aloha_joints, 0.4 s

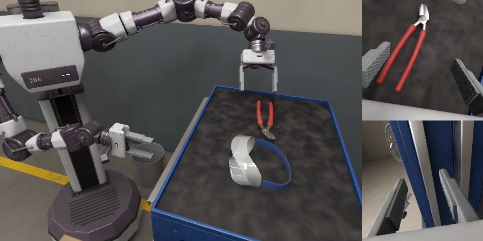R joints 17 -4 -56 99 8 -28 -83, 508 246 75, 68 73 -7, -2 -8 -100, 52. L joints -26 110 2 56 -29 58 -107, 510 654 202, 61 -34 -72, -47 -88 2, 104. Torso joints 691. Camera 1082 78 584, -75 36 -56, 44 90 -1
[-0.459, 1.923, 0.027, 0.985, -0.505, 1.005, -1.866, 1.00, 0.305, -0.063, -0.972, 1.733, 0.133, -0.484, -1.446, 0.50, 0.691]

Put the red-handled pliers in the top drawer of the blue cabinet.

[-0.593, 1.930, 0.092, 0.894, -0.405, 1.070, -1.846, 1.00, 0.283, -0.110, -0.981, 1.679, 0.190, -0.463, -1.467, 0.50, 0.691]
